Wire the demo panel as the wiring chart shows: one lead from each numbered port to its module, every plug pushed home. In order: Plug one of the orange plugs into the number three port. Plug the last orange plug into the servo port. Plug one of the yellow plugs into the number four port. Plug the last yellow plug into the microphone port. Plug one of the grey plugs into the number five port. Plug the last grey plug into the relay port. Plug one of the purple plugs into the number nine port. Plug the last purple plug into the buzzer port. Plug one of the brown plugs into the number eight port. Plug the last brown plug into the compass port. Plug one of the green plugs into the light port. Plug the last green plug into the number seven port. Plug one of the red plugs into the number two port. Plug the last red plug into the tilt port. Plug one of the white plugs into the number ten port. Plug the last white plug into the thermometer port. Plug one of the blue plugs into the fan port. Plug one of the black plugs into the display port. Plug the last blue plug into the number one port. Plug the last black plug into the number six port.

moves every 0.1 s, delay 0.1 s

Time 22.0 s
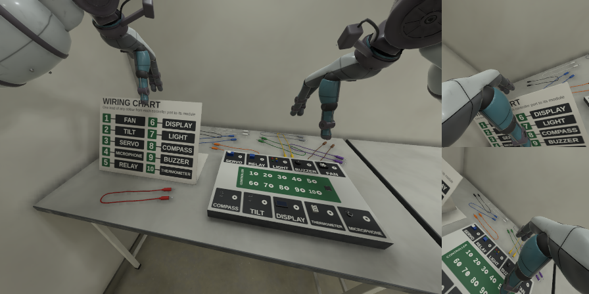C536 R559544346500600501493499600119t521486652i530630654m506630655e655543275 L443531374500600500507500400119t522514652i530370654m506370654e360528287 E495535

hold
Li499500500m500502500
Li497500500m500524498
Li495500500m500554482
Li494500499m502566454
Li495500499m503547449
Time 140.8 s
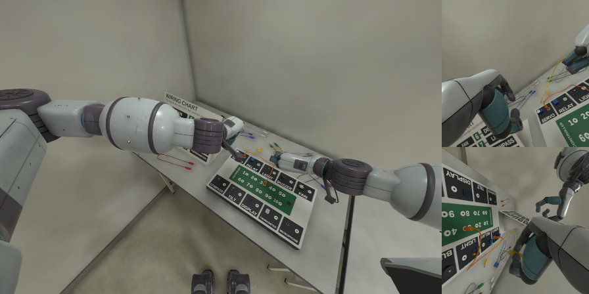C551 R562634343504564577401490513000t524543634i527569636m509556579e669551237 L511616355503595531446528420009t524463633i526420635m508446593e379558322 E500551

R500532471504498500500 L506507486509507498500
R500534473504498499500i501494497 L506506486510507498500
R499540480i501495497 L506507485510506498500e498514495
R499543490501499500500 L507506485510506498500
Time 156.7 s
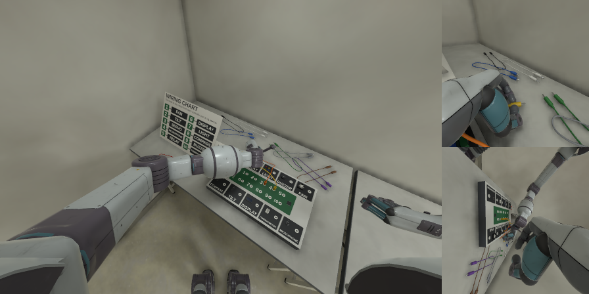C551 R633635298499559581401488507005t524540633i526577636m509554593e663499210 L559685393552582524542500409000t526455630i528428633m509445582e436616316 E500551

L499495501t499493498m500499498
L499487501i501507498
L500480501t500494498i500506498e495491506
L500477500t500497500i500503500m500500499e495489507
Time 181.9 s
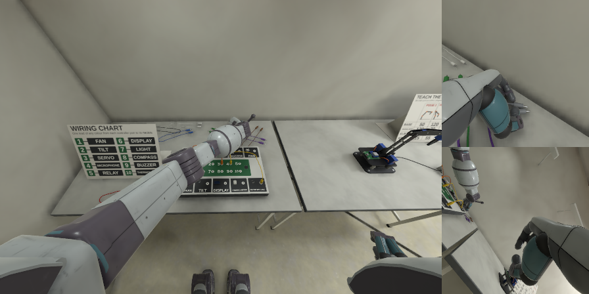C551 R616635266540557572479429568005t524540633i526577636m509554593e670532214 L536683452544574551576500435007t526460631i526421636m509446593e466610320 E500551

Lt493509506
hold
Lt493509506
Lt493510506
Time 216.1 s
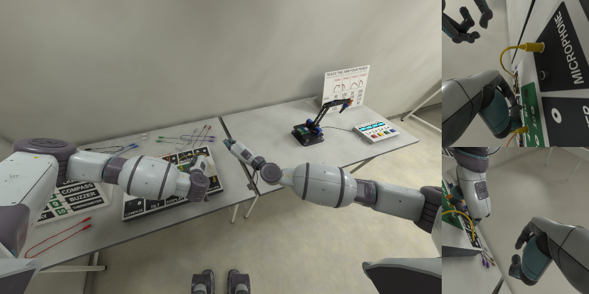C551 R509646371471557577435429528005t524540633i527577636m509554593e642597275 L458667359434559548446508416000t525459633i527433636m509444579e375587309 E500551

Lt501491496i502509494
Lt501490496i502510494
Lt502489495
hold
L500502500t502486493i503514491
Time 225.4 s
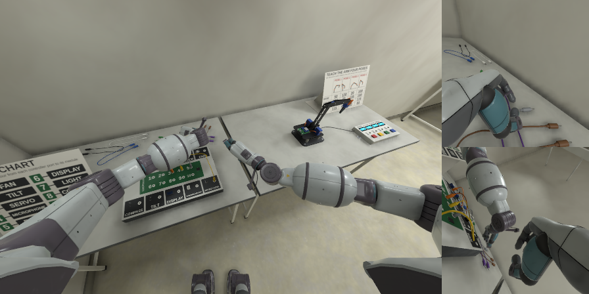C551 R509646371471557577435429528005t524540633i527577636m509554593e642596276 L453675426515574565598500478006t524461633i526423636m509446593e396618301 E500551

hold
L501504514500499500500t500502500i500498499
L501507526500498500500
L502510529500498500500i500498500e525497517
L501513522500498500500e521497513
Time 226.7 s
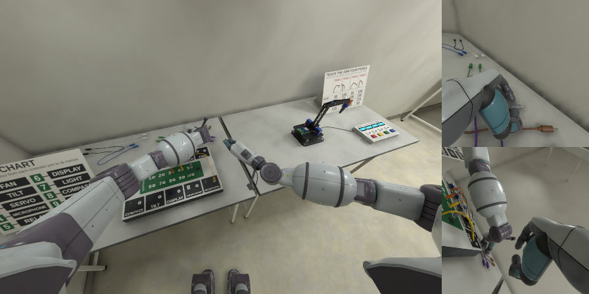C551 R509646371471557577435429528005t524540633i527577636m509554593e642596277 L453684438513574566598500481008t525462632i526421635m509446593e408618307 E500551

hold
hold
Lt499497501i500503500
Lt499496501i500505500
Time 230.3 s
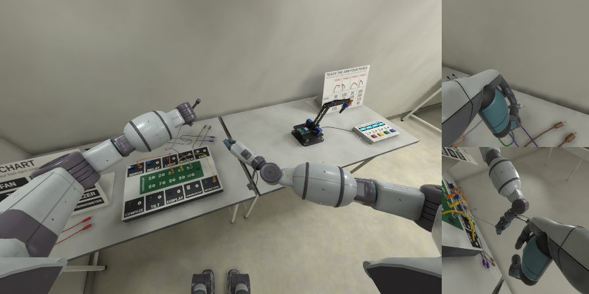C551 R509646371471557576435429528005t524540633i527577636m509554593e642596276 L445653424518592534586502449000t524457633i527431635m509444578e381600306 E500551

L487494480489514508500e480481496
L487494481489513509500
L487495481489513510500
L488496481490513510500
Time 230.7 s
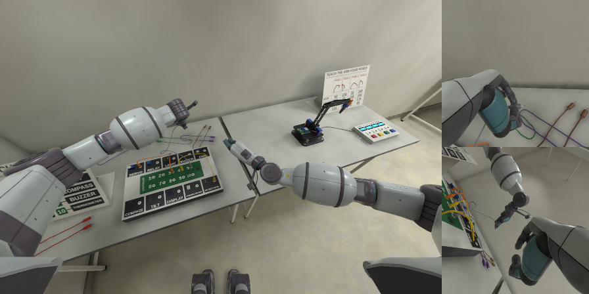C551 R509646371471557577435429528005t524540633i527577636m509554593e642596276 L440651415512598517575502434000t524457633i528431636m509444578e373593304 E500551

L488498480491513510500t501490496i501509495
L488497481491513511500t501494497i500506497
L489497482492513511500t501495498i500505498
L489498482492513512500i501506497
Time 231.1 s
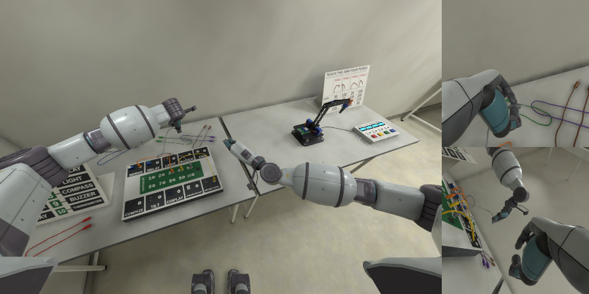C551 R509646371471557577435429528005t524540633i527577636m509554593e642596276 L434650407498600503561504421000t524457633i527431636m509444578e368588302 E500551

L489500481493512512500e490487497
L490499481494512512500
L489498481494512513500i501505498
L489500480494513514500
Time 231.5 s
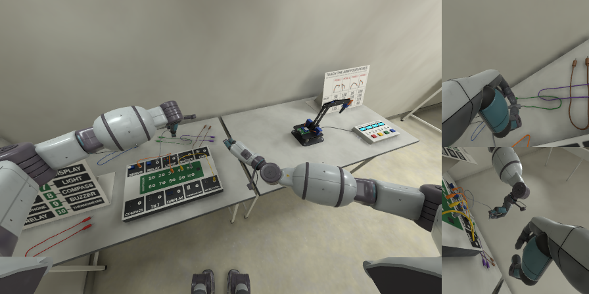C551 R509646371471557577435429528005t524540633i527577636m509554593e642596276 L429649399481598496545505411000t524457633i527431636m509444578e364583301 E500551

L489499480495513514500
L488500479496512514500
L488501479497512514500
L488501479497512514500
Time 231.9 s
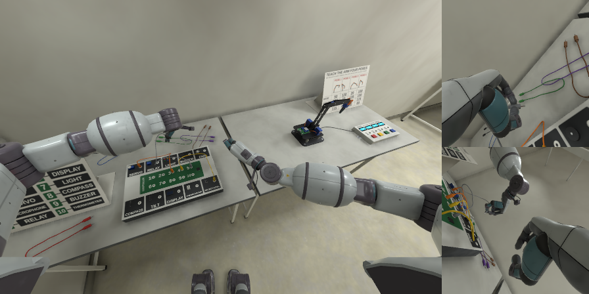C551 R509646371471557577435429528005t524540633i527577636m509554593e642596276 L423649390461592495526506404000t524457633i527431636m509444578e360580298 E500551

L488501478498512514500e489491491
L488502477499512514500e488492490
L487503476500512515500e488494488
L486505474500512515500e488496486
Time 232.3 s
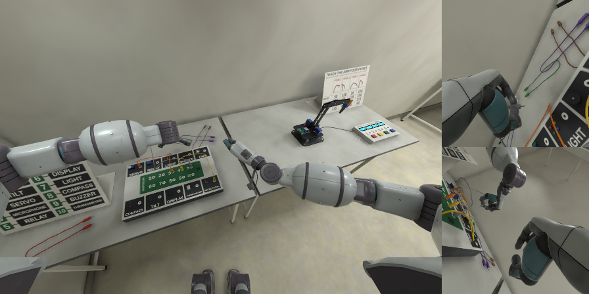C551 R509646371471557577435429528005t524540633i527577636m509554593e642596276 L417649382443582502508508401000t524457633i527431636m509444578e355577294 E500551

L485506473501512515500e487496484
L485512472501511515500e488499483
L487523475502511514500t501494498i501506497e493506486
L490531482502510513500e497510490
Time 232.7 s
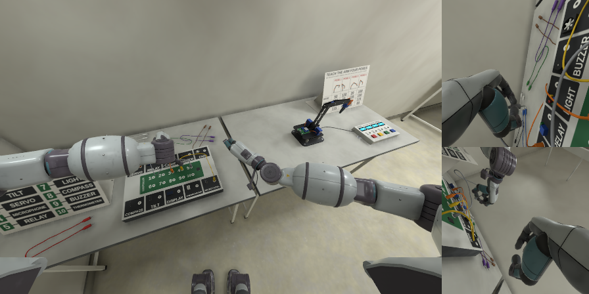C551 R509646371471557576435429528005t524540633i527577636m509554593e642596276 L411651371428568514489509401000t524457633i527431636m509444578e350576288 E500551

L494535489501506508500e502514496
L498528497i501505497e505512501
L500517500i501506497
L501508500i501505497
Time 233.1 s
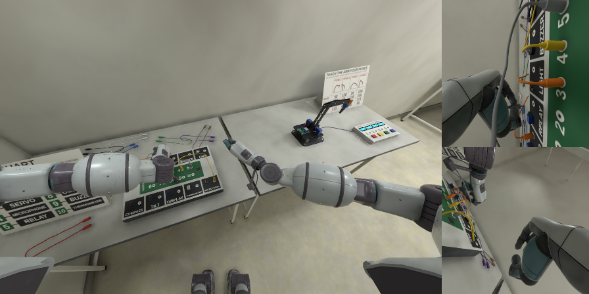C551 R509646371471557577435429528005t524540633i527577636m509554593e642596276 L408663366422558523479510403000t524457634i527432636m509444578e350580285 E500551

hold
hold
hold
hold
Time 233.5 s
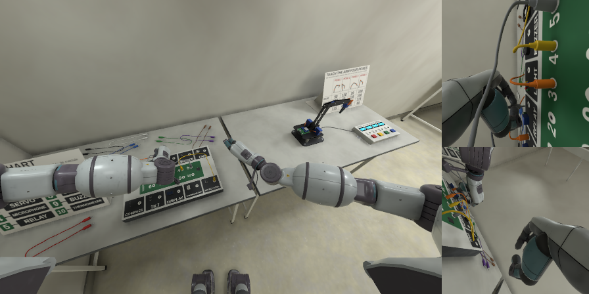C551 R509646371471557577435429528005t524540633i527577636m509554593e642596276 L408665366422558523479509403000t524457634i527431636m509444578e351581286 E500551

hold
L503502499500501498500
L505503497500501497500
L504504498
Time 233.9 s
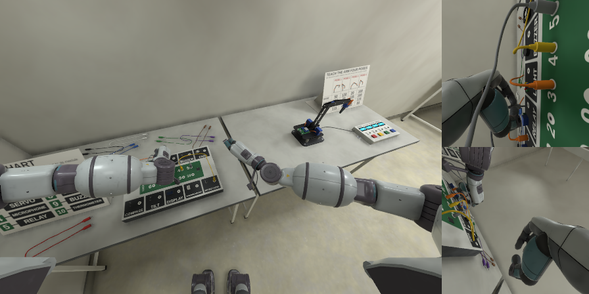C551 R509646371471557577435429528005t524540633i527577636m509554593e642596276 L409665366423560523478510403000t524457634i527431636m509444578e350581285 E500551

L501504500500500499500
L500505501
L499504500
L500504500
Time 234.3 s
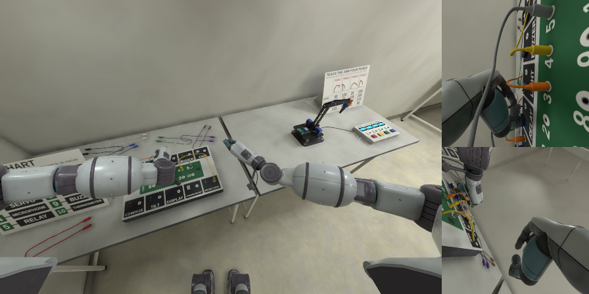C551 R509646371471557576435429528005t524540633i527577636m509554593e642596276 L409667366424561523478510403000t524457634i527431636m509444578e351582285 E500551

L500503500
L500503500
hold
Li501506497
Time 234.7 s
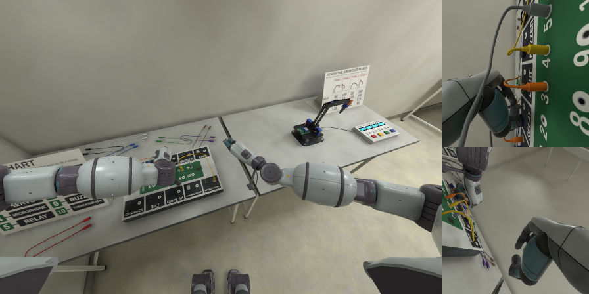C551 R509646371471557577435429528005t524540633i527577636m509554593e642596276 L409668366424561523478510403000t524457634i527431636m509444578e351583285 E500551

Lt501493497i502507496
Lt501492496i502508496
Lt501491496i501509495
Lt501490495i501510494
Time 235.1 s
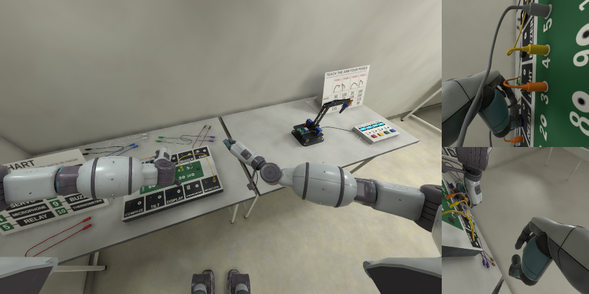C551 R509646371471557577435429528005t524540633i527577636m509554593e642596276 L409668366424561523478510403000t524457633i528431636m509444578e351583285 E500551

Lt502489495i502511494
L500501500t502487494i503513493m500500501
L500503500t502484492i503516491
L500506499t503482490i503518488
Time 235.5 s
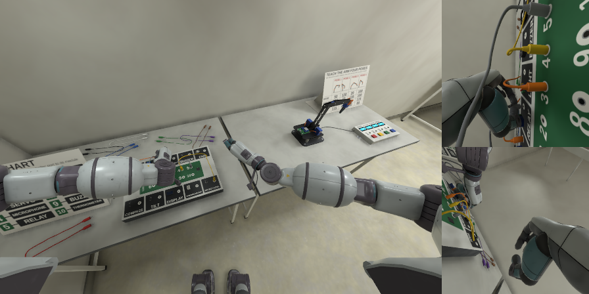C551 R509646371471557577435429528005t524540633i527577636m509554593e642596276 L409668366424561523478510403000t524456633i530431636m509444579e351583285 E500551

L499507499i501519488
L498508500m500500499
L498507501
L498509500
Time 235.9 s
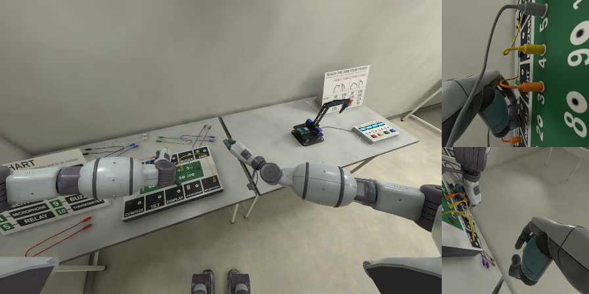C551 R509646371471557577435429528005t524540633i527577636m509554593e642596277 L409669367424561523478510403000t522456633i528431636m509444579e351584286 E500551

L499510500
L499510500
L499509500
L499507500
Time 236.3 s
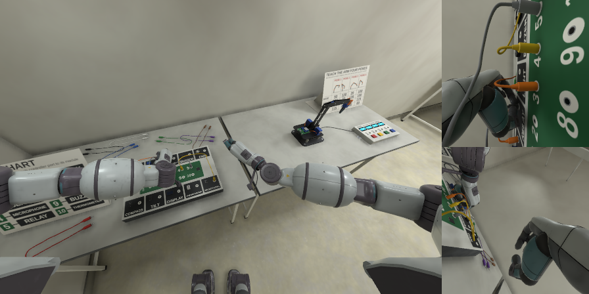C551 R509646371471557576435429528005t524540633i527577636m509554593e642596277 L409671366424561523478510403000t521455632i528431636m509444578e352584285 E500551

L500506500
hold
L500503500
L501500500
L501499500
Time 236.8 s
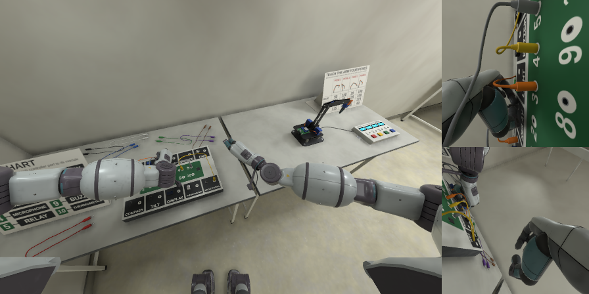C551 R509646371471557577435429528005t524540633i527577636m509554593e642596277 L409671367424561523478510403000t521455632i528431636m509444578e352585286 E500551

hold
hold
hold
hold
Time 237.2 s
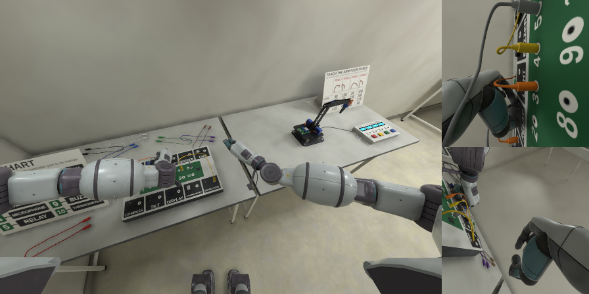C551 R509646371471557577435429528005t524540633i527577636m509554593e642596276 L409671366424561523478510403000t521456633i528431637m509444578e352584285 E500551

hold
Lt502491496i501510495
Lt499500500i500501500
Lt500501500i500499500
hold
Lt501501500i500499500
Li500498500
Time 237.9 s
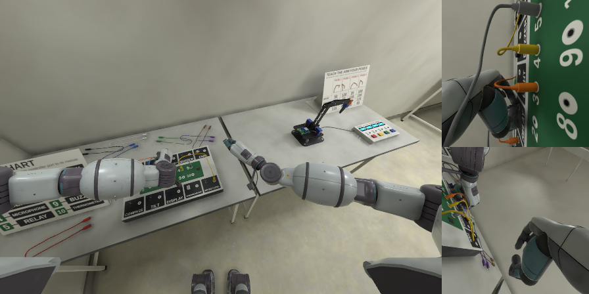C551 R509646371471557577435429528005t524540633i527577636m509554593e642596276 L409671366424561523478510403000t521457633i528430637m509444578e352585285 E500551

Lt501505500i500494499m500500501
Lt502507501i499492499m500501506
Lt502505500i499495499m500501507
Lt501501500m500500507
L504498499t501498499i499500499m500500507e501497503
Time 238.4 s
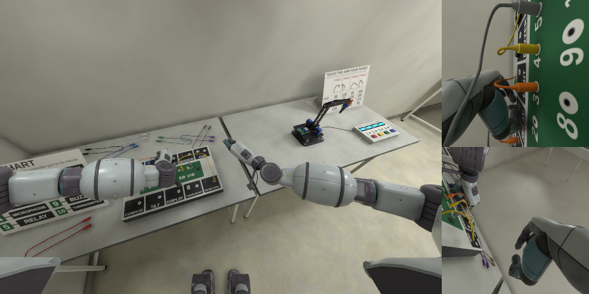C551 R509646371471557577435429528005t524540633i527577636m509554593e642596276 L409671366424561523478510403009t523463634i527423636m509445583e352585285 E500551

L510492497t500497500m500500506e502497505
L514483496m500501505e502496506
L515475495t500499500e500495505
L512463497500500499500e496488502
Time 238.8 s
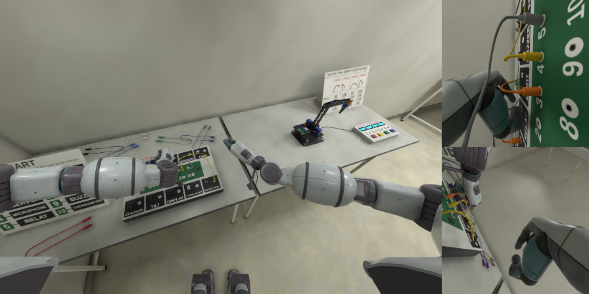C551 R509646371471557576435429528005t524540633i527577636m509554593e642596276 L412668365424561523478510403006t524461633i526423635m509445591e352584287 E500551

L507454498499499497500e491481498
L508451504498497493500e491479500
L517455513496496488500e498483507
L525465523496496485500e506488515
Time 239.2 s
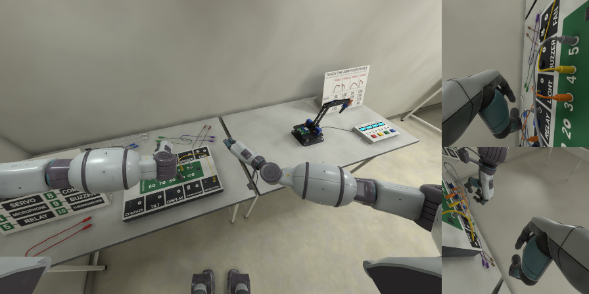C551 R509646371471557577435429528005t524540633i527577636m509554593e642596277 L416651365427565522480510403006t524461633i526423635m509446592e350577287 E500551

L531475529496495484500
L533487529496495484500
L532491529497495483500
L530494527497495483500
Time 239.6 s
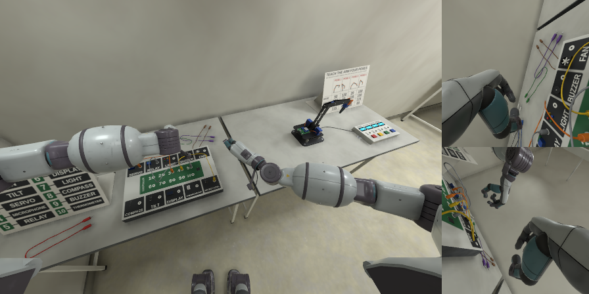C551 R509646371471557577435429528005t524540633i527577636m509554593e642596276 L429640374442580513488508401006t524461633i526423635m509446592e353574294 E500551

L529496526498495483500
L529499525499495483500e514504514
L528500525499495483500
L528500525499495483500
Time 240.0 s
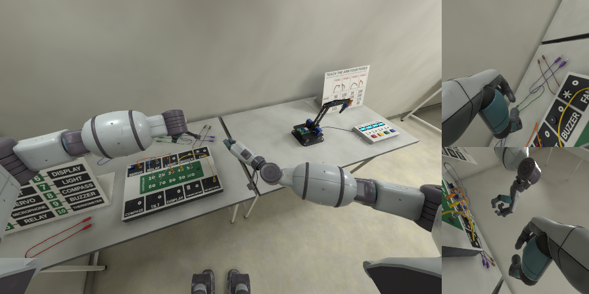C551 R509646371471557577435429528005t524540633i527577636m509554593e642596276 L442639385462592506497506400006t524461633i526423635m509446592e360577301 E500551

L528502524499495483500
L528503525500495483500
L528504525501495483500
L528507525501494483500e515512508
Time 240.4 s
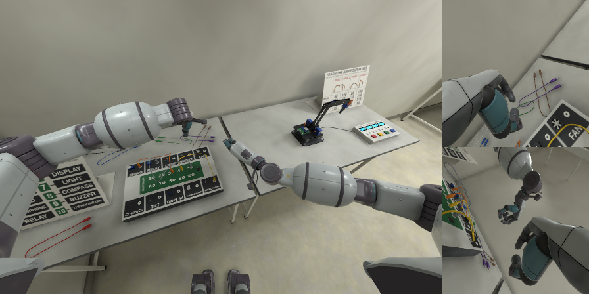C551 R509646371471557577435429528005t524540633i527577636m509554593e642596276 L455640395484599502506503400006t524461633i526423635m509446592e366580305 E500551

L529510526502494483500
L530514526502494483500
L529523525502494484500
L523534520503495485500
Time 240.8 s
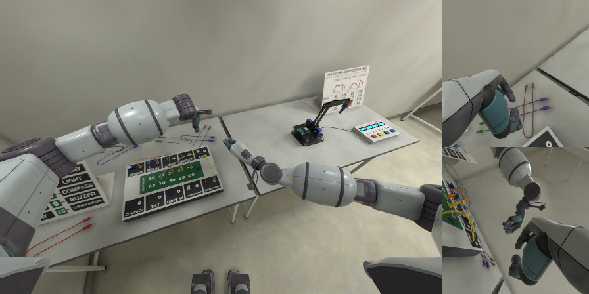C551 R509646371471557577435429528005t524540633i527577636m509554593e642596276 L468643405507600502515501401006t524461633i526423635m509446592e374587309 E500551

L515545513504495485500e511529490
L507549506503495488500e506527486
L502543502503497492500e504523488
L499532499
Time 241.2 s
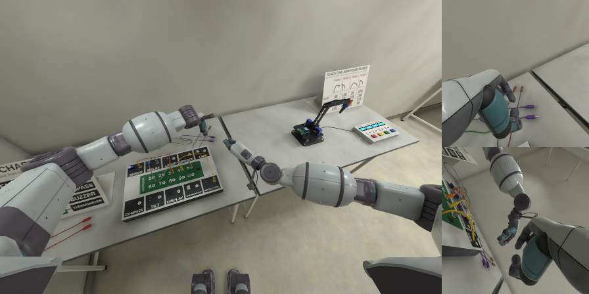C551 R509646371471557577435429528005t524540633i527577636m509554593e642596276 L476659412527596505522499403006t524461633i526423635m509446592e380597307 E500551

L498518499
L499506500
hold
hold
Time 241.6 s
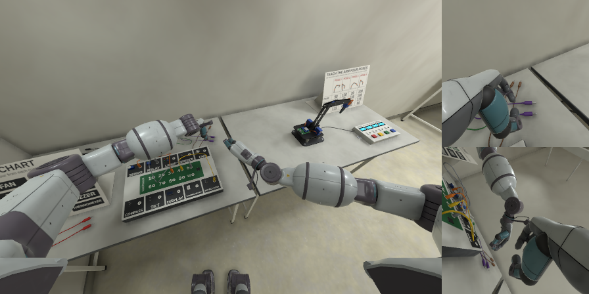C551 R509646371471557577435429528005t524540633i527577636m509554593e642596276 L476667412530595508523500403006t524461633i526423635m509446592e380601304 E500551

hold
L500500500
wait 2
L506517503500499499500t500504500i499496500
L512533506t500506500i499494500
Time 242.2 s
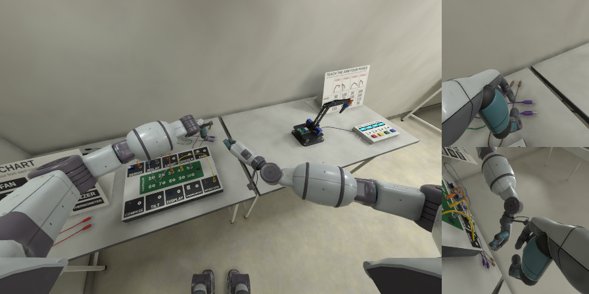C551 R509646371471557577435429528005t524540633i527577636m509554593e642596276 L476668412529595508523501403006t524461633i526423635m509446592e380602304 E500551

L514540505e522517503
L511531505i500498500e518512503
L508523503e514509501
L506519500e510508500
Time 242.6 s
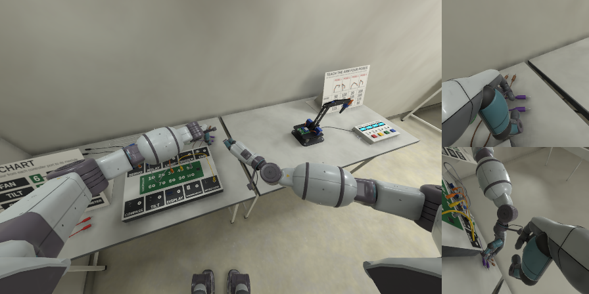C551 R509646371471557577435429528005t524540633i527577636m509554593e642596276 L481681414530595507524500403014t524466633i526417635m509446592e388607305 E500551

L503510500e506505500
hold
hold
Lt501501502
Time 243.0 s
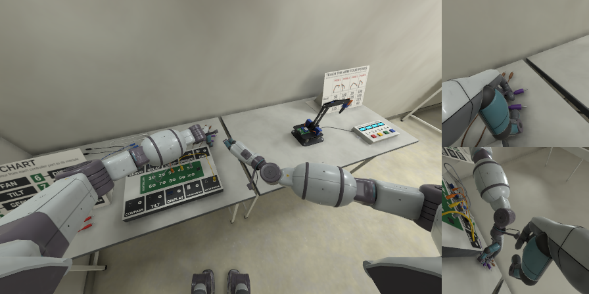C551 R509646371471557577435429528005t524540633i527577636m509554593e642596277 L482685415530595508524500403014t524466632i526417635m509446592e390609306 E500551

hold
hold
Li499500501
Lt500502502
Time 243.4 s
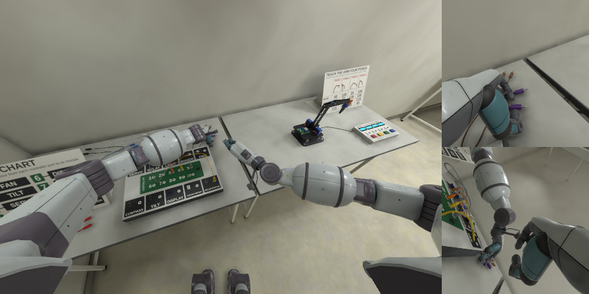C551 R509646371471557576435429528005t524540633i527577636m509554593e642597277 L482685415530595508524500403014t524466632i526417635m509446592e390609306 E500551

Lt500499502i500502501
L501505500t500496501i500504501
L501504500i500505501
L500504500i501505500
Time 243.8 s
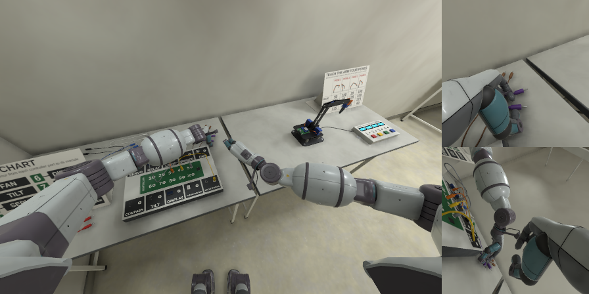C551 R509646371471557577435429528005t524540633i527577636m509554593e642596277 L482685415530595508524500403012t524465633i526419635m509446592e390609306 E500551

Li501505500
Lt500498500i501505500
Li501505500
Lt500500501i500502500
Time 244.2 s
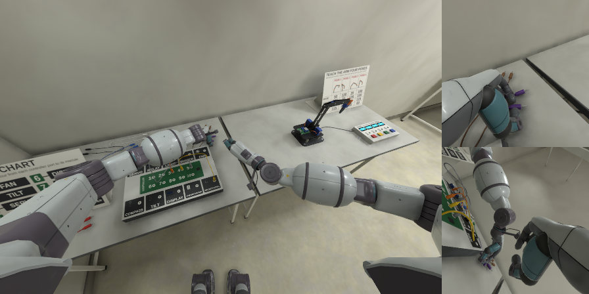C551 R509646371471557577435429528005t524540633i527577636m509554593e642596277 L483685415530595508524500403005t525461633i527426635m509446592e390609305 E500551

Lt499502501i498492500
Lt499503501i498490500
Li498491500
Lt499504501i499495500
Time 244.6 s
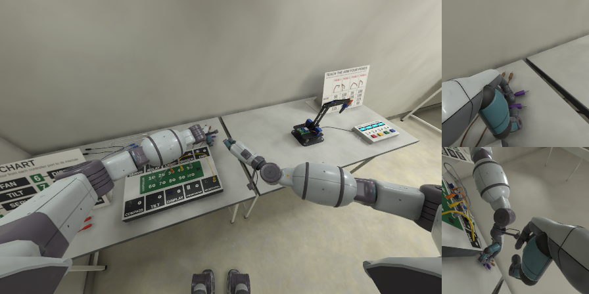C551 R509646371471557577435429528005t524540633i527577636m509554593e642596277 L483685415530595508524500403007t525461632i526422635m509446592e390609305 E500551

Lt499504502
Lt499501501
L498499499t500497500i500503500m500500499
L496492498t500493498i501507498m500500496
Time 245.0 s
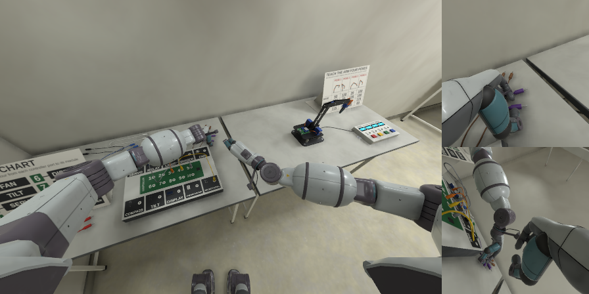C551 R509646371471557577435429528005t524540633i527577636m509554593e642596276 L483685415530595508524500403010t524462632i526417634m509446592e390609305 E500551

L493483498t501490497i502510497
L492475498m500500496
L490471496t499507503i499497503m500500504
L488468494t499510503e481483500
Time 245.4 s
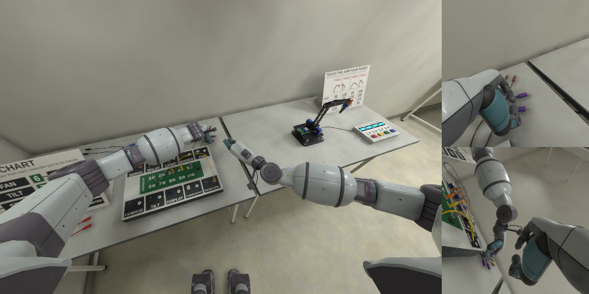C551 R509646371471557577435429528005t524540633i527577636m509554593e642596276 L480679414530595508524501403000t525453630i527427632m509446588e387607304 E500551

L489473495
L494485497499501500500i500498500
hold
L500499501
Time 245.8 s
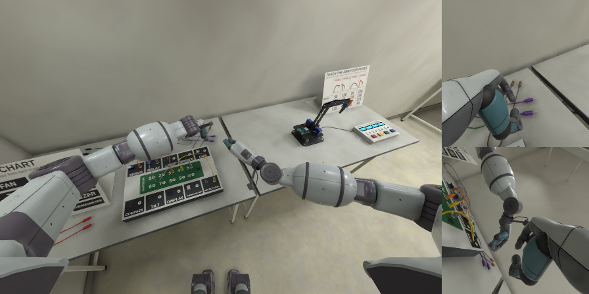C551 R509646371471557577435429528005t524540633i527577636m509554593e642596276 L476668412530595508524501403008t524462633i526421636m509446593e380602304 E500551

hold
hold
hold
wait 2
L500501500
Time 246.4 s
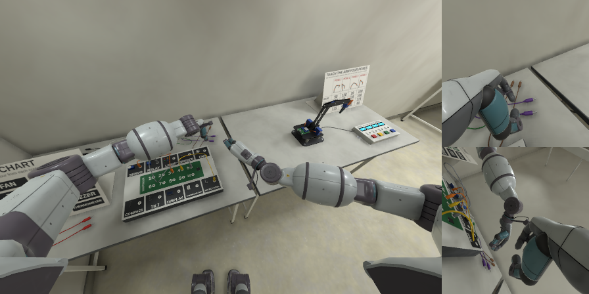C551 R509646371471557577435429528005t524540633i527577636m509554593e642596276 L476668412530595507523500403009t524463633i526421635m509446593e380602304 E500551

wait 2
R502500500499500500500 L500500500500499501500
R515496498495500499500 L502495500498496506500
R529492497491501497500 L504489500496493512500
R535489496489501496500 L507488501495491516500
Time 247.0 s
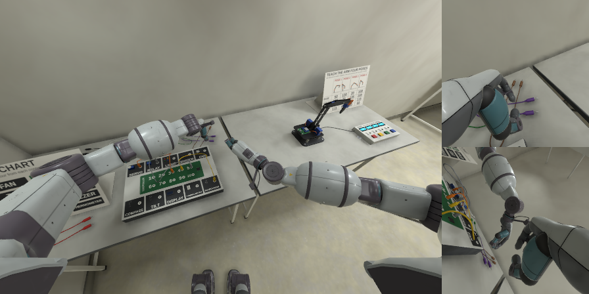C551 R513645370472561574434431531005t524540633i527577636m509554593e644594275 L477667412525596507527500404009t524463633i526421635m509446593e382602305 E500551

R532492496487501496500e520461496 L509495501495491516500
R528493497487502497500e517461500 L512503502495492514500
R525493498488502497500 L512507504496494511500
R523494497488503497500 L509508503497496508500
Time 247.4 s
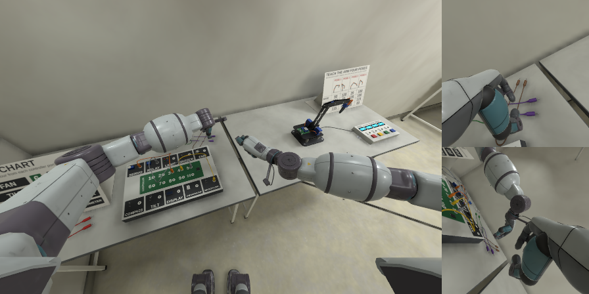C551 R525643368477574563432441544005t524540633i527577636m509554593e652579273 L479665413506600502538500408009t524463633i526421635m509446593e393600314 E500551

R523492497488503497500 L505504501
R522492497488503497500 L502500501
R521493497488504497500
R520494498488504497500
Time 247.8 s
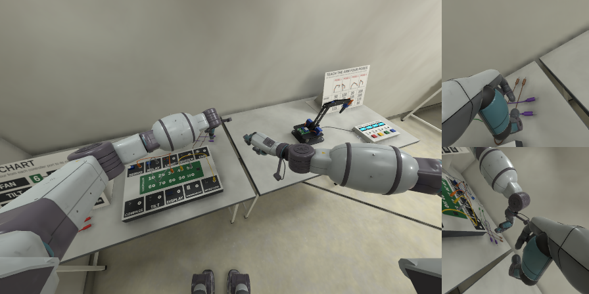C551 R535640367482584552432452555005t524540633i527577636m509554593e657566272 L481667413500600501540500409009t524463633i526421635m509446593e399600317 E500551

R520494498488504497500
R520495498489505498500e504471501 L500500500499500500500
R520495498489505498500
R520495498490505498500 L500500500500500500500
